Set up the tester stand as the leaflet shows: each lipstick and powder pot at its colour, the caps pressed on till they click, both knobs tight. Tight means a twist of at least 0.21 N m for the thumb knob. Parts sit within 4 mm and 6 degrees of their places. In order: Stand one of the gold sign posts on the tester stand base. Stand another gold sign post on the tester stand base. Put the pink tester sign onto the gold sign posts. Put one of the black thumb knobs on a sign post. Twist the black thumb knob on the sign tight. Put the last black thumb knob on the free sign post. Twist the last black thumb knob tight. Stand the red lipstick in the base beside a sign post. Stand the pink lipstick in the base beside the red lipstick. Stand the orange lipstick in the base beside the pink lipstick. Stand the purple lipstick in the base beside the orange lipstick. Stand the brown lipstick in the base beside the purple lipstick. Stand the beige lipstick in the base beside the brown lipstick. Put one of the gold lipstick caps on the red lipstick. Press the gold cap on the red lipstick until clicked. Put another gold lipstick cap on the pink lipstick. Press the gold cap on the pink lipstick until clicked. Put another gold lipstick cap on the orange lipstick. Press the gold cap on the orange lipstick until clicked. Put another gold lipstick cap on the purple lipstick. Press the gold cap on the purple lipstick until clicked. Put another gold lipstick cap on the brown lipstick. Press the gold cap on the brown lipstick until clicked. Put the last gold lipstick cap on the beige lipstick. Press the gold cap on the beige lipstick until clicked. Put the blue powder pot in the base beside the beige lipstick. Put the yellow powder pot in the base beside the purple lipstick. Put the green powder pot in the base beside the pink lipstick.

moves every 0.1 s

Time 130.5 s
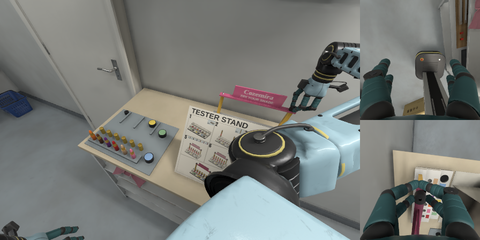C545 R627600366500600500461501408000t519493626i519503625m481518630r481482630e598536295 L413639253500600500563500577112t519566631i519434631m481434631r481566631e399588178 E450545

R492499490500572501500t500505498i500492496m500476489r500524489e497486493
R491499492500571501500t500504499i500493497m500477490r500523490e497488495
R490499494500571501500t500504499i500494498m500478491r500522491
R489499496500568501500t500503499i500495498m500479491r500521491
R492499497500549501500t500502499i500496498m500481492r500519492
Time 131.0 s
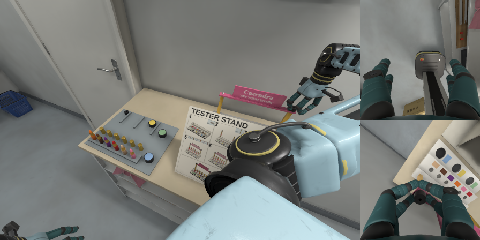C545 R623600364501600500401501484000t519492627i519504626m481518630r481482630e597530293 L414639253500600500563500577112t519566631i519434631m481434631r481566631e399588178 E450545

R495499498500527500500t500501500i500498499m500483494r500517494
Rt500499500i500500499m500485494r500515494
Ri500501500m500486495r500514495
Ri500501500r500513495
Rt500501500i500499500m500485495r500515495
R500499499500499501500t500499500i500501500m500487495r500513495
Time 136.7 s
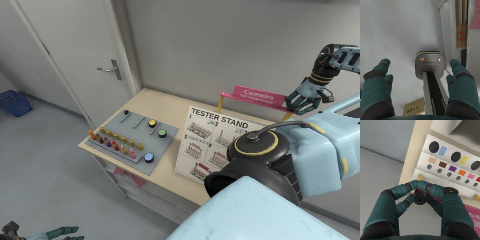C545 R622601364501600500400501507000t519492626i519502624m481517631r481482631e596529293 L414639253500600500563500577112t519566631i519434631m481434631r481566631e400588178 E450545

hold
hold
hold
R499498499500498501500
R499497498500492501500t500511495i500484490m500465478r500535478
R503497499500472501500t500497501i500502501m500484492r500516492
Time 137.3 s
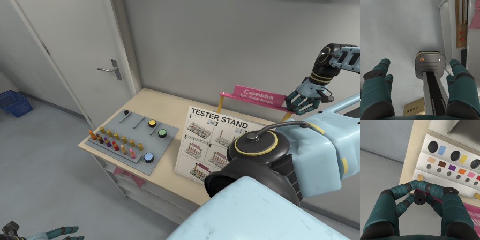C545 R622601364500600500400500507000t519492626i519502624m481517631r481482631e596529293 L413639253500600500563500577112t519566631i519434631m481434631r481566631e399588178 E450545

R506498499501452500500t500484505i500520507m500504500r500496500
R509498502501435500500t500482505i500524507m500509501r500492501
R509499504501428500500m500510501r500492501
R509499506501426500500i500512502r500494500e505518507
R507500508501426500500m500503500r500497500e504518508
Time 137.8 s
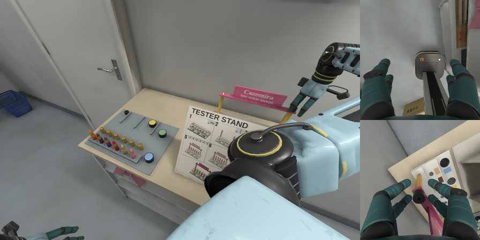C545 R626600365499600500428499431034t519474631i519524631m481526631r481474631e598535295 L414639253500600500563500577112t519566631i519434631m481434631r481566631e400588178 E450545

R506499509501426499500r500500499e503516509
R503499509501430499500r500501500e501513510
R502499506501450499500
R501499503500472499500
R500499500
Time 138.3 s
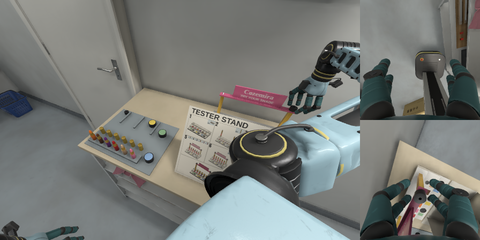C545 R627600368499600500504500400036t519474631i519526631m481527631r481473631e599539298 L414639253500600500563500577112t519566631i519434631m481434631r481566631e400588178 E450545

hold
hold
hold
R501499499t500512500i500488500m500488500r500512500
R502499499
Rt500512500i500488500m500488500r500512500
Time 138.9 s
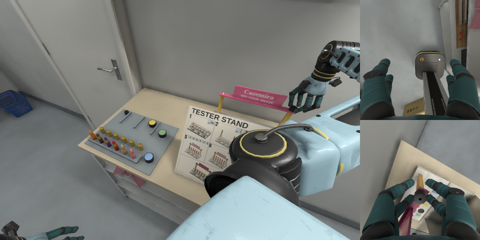C545 R628600369500600500507500400018t519484631i519517631m481519632r481481632e598539298 L414639253500600500563500577112t519566631i519434631m481434631r481566631e400588178 E450545

R501499499501501500500t500503498i500495498m500494498r500506498
R500499498501503500500t500510495i500483492m500480491r500521491
R501500497501507500500t500517490i500473483m500467481r500533481
R500499496500516500500t500520488i500470480m500463476r500538476
R500499494500525500500t500516490i500477483m500461474r500540473
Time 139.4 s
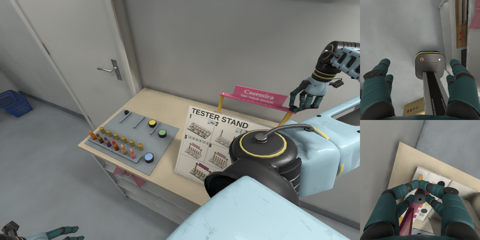C545 R628600368500600500496500400000t519493626i519503625m481518631r481482631e599539297 L414639253500600500563500577112t519566631i519434631m481434631r481566631e400588178 E450545

R500499493500532500500i500478484m500460473
R499499493500533500500t500516490i500477483m500459472r500541472
R499499495500525500500r500541471
hold
Rm500459471
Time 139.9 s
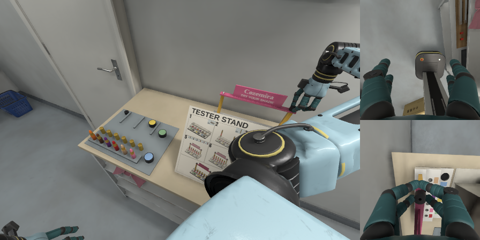C545 R627600367500600500463500407000t519493626i519503625m481518631r481483631e598537296 L414639253500600500563500577112t519566631i519434631m481434631r481566631e400588178 E450545

Ri500476482
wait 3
Rt500511494i500483489m500465479r500535479
Rt500496501i500501501m500485493r500515493
Rt500483505i500520506m500505500r500495500
Rt500481504i500523506m500509500r500491500
Rt500485503m500510500r500490500
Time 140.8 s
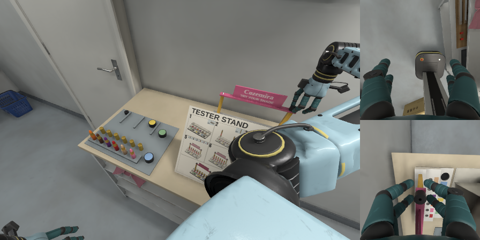C545 R627600367500600500462500407025t519478630i519519630m481523631r481477631e598537296 L414639253500600500563500577112t519566631i519434631m481434631r481566631e400588178 E450545

Rr500492500
Rm500503500r500497500
Rm500499500
Rr500501500
Rm500499500
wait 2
R500488498
R500475498
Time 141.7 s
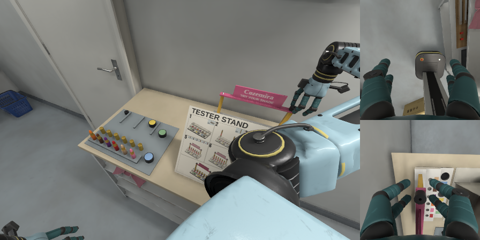C545 R627599367500600500462500408036t519474631i519526631m481527631r481473631e598536296 L414639253500600500563500577112t519566631i519434631m481434631r481566631e400588178 E450545

R501457499
R500445499e494486504
R499444499
R499452498
R499470498
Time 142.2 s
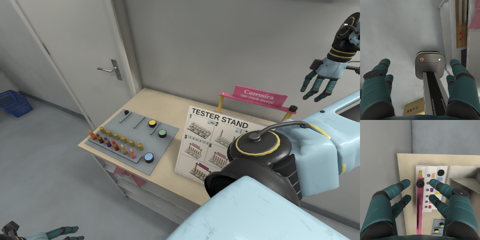C545 R627580367500600501462501408036t519474631i519526631m481527631r481473631e596531297 L414639253500600500563500577112t519566631i519434631m481434631r481566631e400588178 E450545

R500485499
R500495499
hold
hold
hold
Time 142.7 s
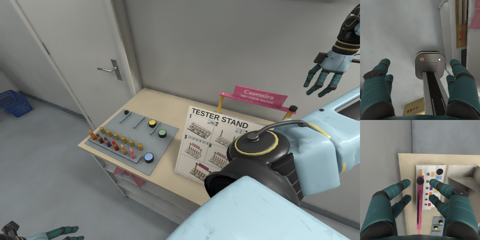C545 R627576367500600500462500408036t519474631i519526631m481527631r481473631e595530297 L414639253500600500563500577112t519566631i519434631m481434631r481566631e400588178 E450545

B503501500
B511503500
B523506500
B535510501
B545513501
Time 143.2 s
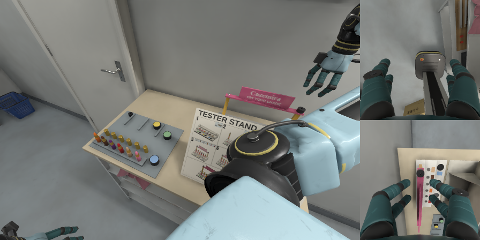C545 R627577367499600501462500408036t519474631i519526631m481527631r481473631e596530297 L413639253500600500563500577112t519566631i519434631m481434631r481566631e400588177 E450545

B553515501
B558517501
B560518501
B559517501
B556516501
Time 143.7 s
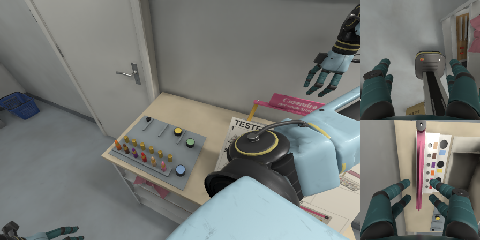C545 R627576367500600500462500408036t519474631i519526631m481527631r481473631e599530296 L414639253500600500563500577112t519566631i519434631m481434631r481566631e403588177 E450545

B549514501
B541512500
B530508500
B518505500
hold
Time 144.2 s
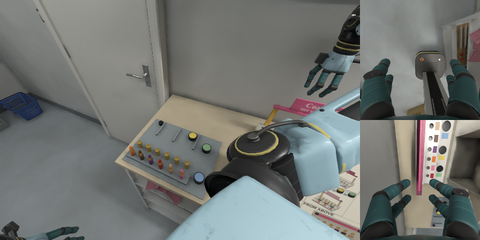C545 R628576366500600500462500408036t519474631i519526631m481527631r481473631e597530296 L415639252501600500564500577112t519566631i519434631m481434631r481566631e402588177 E450545

hold
hold
hold
hold
hold
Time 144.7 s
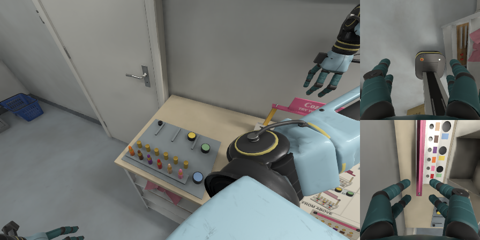C545 R627576367500600500462500408036t519474631i519526631m481527631r481473631e595530297 L414639253500600500563500577112t519566631i519434631m481434631r481566631e400588178 E450545

hold
hold
R491502496500498503500
R479505494500497507500
R463509490500494512500
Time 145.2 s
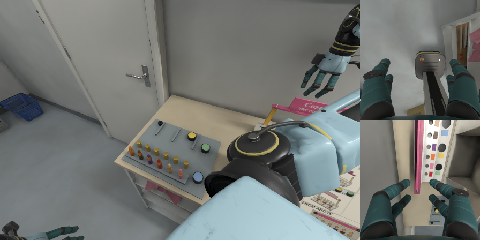C545 R623578366496600500464499407036t519474631i519526631m481527631r481473631e596530296 L414639253500600500563500577112t519566631i519434631m481434631r481566631e399588178 E450545

R451512486499492517500
R442514484499490520500
R437516483499490522500
R434518485499490523500
R433519487498490523500
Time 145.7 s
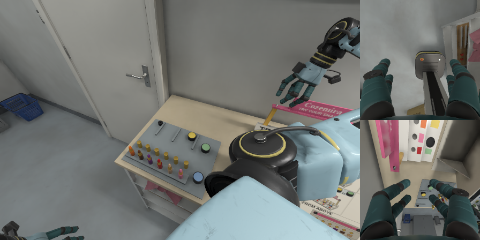C545 R601583361473596498477491403036t519474631i519526631m481527631r481473631e599534288 L414639253500600500563500577112t519566631i519434631m481434631r481566631e400588178 E450545

R432520492498490521500
R432521497498491519500e506522503
R432523504499493516500
R434525511499495513500
R436526518499497509500
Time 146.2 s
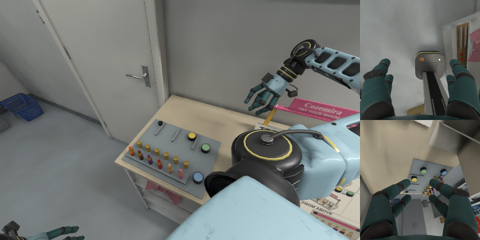C545 R571594361449586490492484402036t519474631i519526631m481527631r481473631e601542289 L414639253500600500563500577112t519566631i519434631m481434631r481566631e400588178 E450545

R438527524499498506500
R440528530499500503500
R443529534499501501500e486513546
R445529537500502499500e482513548
R446529539500503497500e478516549
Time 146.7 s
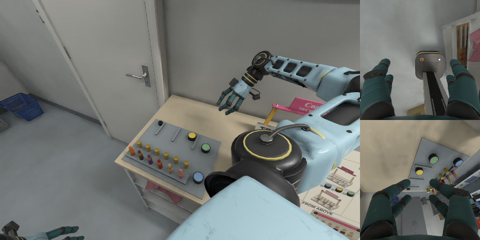C545 R547605375447584488493482402036t519474631i519526631m481527631r481473631e597546306 L414639253500600500563500577112t519566631i519434631m481434631r481566631e400588178 E450545

R445529538501503495500
R444529535501503494500
R442530531502502494500
R440530527503502494500
R437530523504501493500
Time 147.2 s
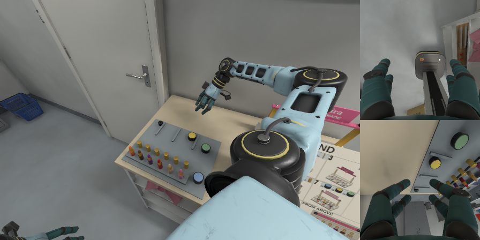C545 R524618388454588490489483402036t519474631i519526631m481527631r481473631e585552325 L414639253500600500563500577112t519566631i519434631m481434631r481566631e400588177 E450545

R436530518504501492500
R434529512505500491500
R433529507505499490500
R431527502506498489500
R430525500506498488500
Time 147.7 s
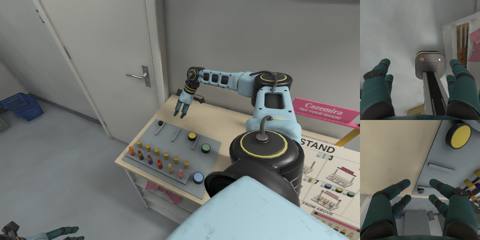C545 R497630393466594494489490401036t519474631i519526631m481527631r481473631e567561338 L414639253500600500563500577112t519566631i519434631m481434631r481566631e400588177 E450545

R430522499506500486500
R432518500505501483500e426515519
R439511502504503481500
R448504504503505480500
R463498504503506483500
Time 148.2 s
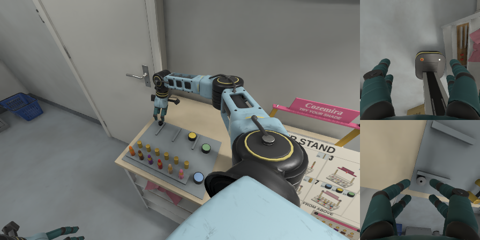C545 R473637394490599498485497401036t519474631i519526631m481527631r481473631e539567345 L414639253500600500563500577112t519566631i519434631m481434631r481566631e400588177 E450545

R476495502502505486500
R487495501
R494496500501502495500
R498498500501501498500
hold
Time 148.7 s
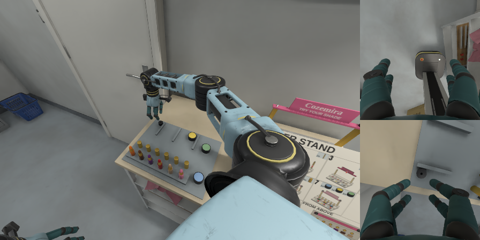C545 R469635395500600500481500402036t519474631i519526631m481527631r481473631e525567344 L414639253500600500563500577112t519566631i519434631m481434631r481566631e400588177 E450545

hold
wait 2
R501499498
R501499497
R502499494
R503506494
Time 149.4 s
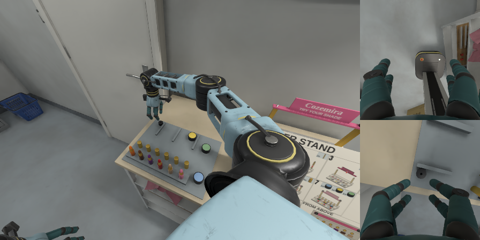C545 R469636394500600500481500402036t519474631i519526631m481527631r481473631e526567345 L414639253500600500563500577112t519566631i519434631m481434631r481566631e400588177 E450545

R502518495
R502527497
R500528498
R501524499
R500518499
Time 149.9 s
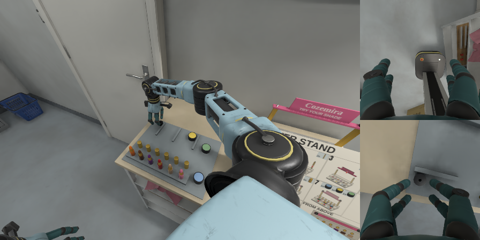C545 R469645394500600500481500402036t519474631i519526631m481527631r481473631e524571344 L414639253500600500563500577112t519566631i519434631m481434631r481566631e400588177 E450545

R501512498
R500506498
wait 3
R501499499
hold
R502499499
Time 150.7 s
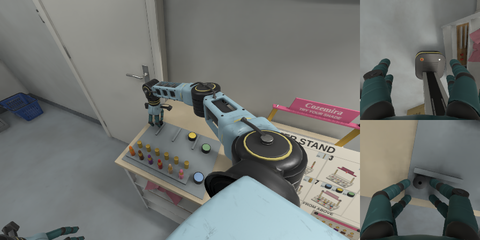C545 R469648394500600500481500402036t519474631i519526631m481527631r481473631e523572343 L414639253500600500563500577112t519566631i519434631m481434631r481566631e400588177 E450545

hold
R502499499
hold
hold
R501500498t500509500i500490500m500490500r500510500
Rt500503500i500495499m500495499r500505499
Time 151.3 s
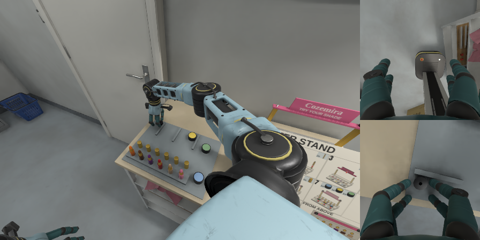C545 R469648394500600500481500402029t519478631i519523631m481523631r481477631e524572343 L414639253500600500563500577112t519566631i519434631m481434631r481566631e400588177 E450545

Rt500503500i500497500m500496500r500504500
R501500498t500504500i500496500m500495500r500505500
Rm500496501r500504501
hold
Rt500501499i500497499m500498499r500502499
Rt500504498i500492497m500494497r500506497
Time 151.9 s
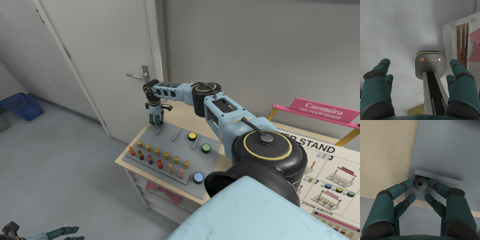C545 R470648394500600500481500402024t519480631i519520631m481517631r481482631e524572343 L414639253500600500563500577112t519566631i519434631m481434631r481566631e400588177 E450545

Rt500507497i500487495m500490495r500510495
Rr500510496
Rt500508498i500487496m500493498
hold
Rt500508498
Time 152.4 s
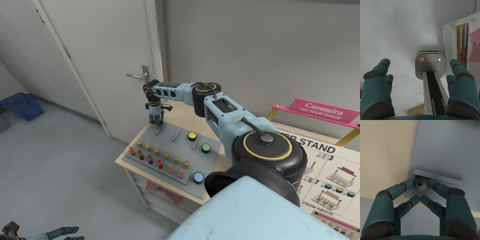C545 R470649394500600500481500402022t519481630i519519631m481507627r481493627e524572343 L414639253500600500563500577112t519566631i519434631m481434631r481566631e400588177 E450545

Rr500501500
R500495499
R501487499
R504480498500499500500
R511476496500497500500
R523474495500495500500
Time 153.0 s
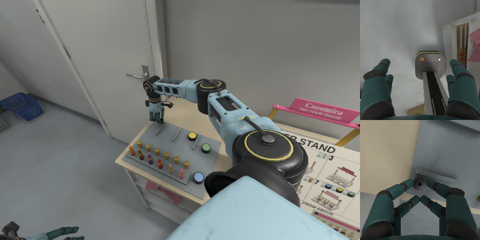C545 R471643393500600500483500401022t519481630i519519631m481507627r481493627e527570344 L414639253500600500563500577112t519566631i519434631m481434631r481566631e401588177 E450545

R537471493499492499500
R550468491498490499500
R558465490497488499500
R562465489497487498500
R563466489497487498500
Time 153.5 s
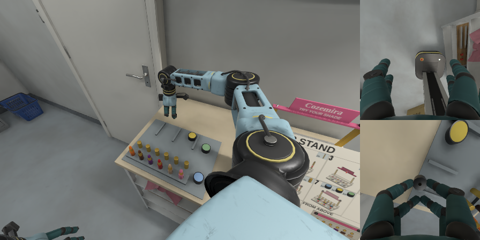C545 R492630390501600499498499400021t519481630i519519631m481507627r481493627e549564344 L414639253500600500563500577112t519566631i519434631m481434631r481566631e400588177 E450545

R563467490497486498500
R564467490498486499500
R565468490498486499500
R566468491498486499500
R566469491498486499500
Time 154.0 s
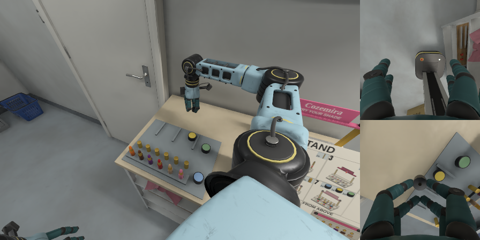C545 R518617387503600497518497402021t519481630i519519631m481507627r481493627e570558337 L414639253500600500563500577112t519566631i519434631m481434631r481566631e400588177 E450545

R566469492498485500500
R566471491498485500500
R567472491499485500500e534495470
R567473489499485500500
R568475488500485500500
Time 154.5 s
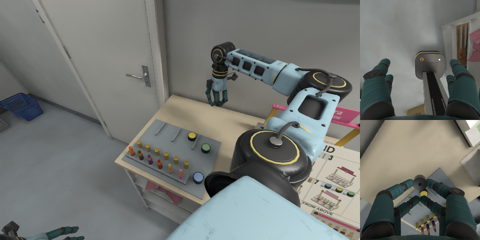C545 R542606384503600497536496407021t519481630i519519631m481507627r481493627e586554324 L414639253500600500563500577112t519566631i519434631m481434631r481566631e400588178 E450545

R568477487500485500500
R569479487500485499500
R569480486501485499500e521498466
R569482485501485500500e518500468
R569483484501485500500e516500468
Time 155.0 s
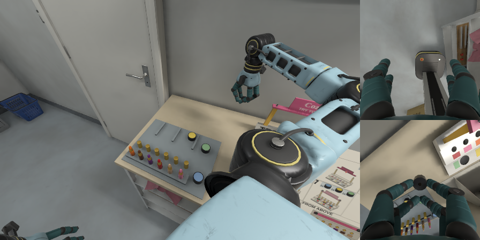C545 R573597379503600499557497418021t519481630i519519631m481507627r481493627e596553309 L414639253500600500563500577112t519566631i519434631m481434631r481566631e400588178 E450545

R569484484501485500500e513499471
R568484484501486501500e510491474
R566484485501486502500e508489475
R559485486501488502500
R547487489501490501500
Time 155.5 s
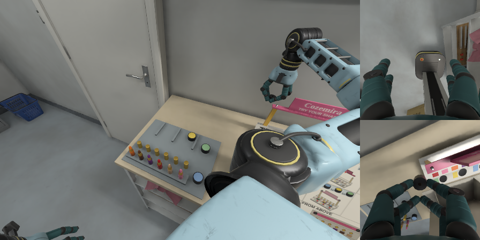C545 R599592374500600500572500431021t519481630i519519631m481507627r481493627e600551298 L414639253500600500563500577112t519566631i519434631m481434631r481566631e400588178 E450545

R532491492500493501500
R518494496
hold
hold
hold
hold
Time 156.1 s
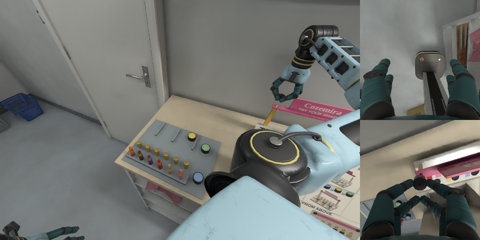C545 R606590372499600500575501434021t519481630i519519631m481507627r481493627e601550297 L414640253500600500563500577112t519566631i519434631m481434631r481566631e400588178 E450545

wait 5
R500499498
hold
R499499498
hold
hold
hold
R501501497501500499500
R502502495502500498500
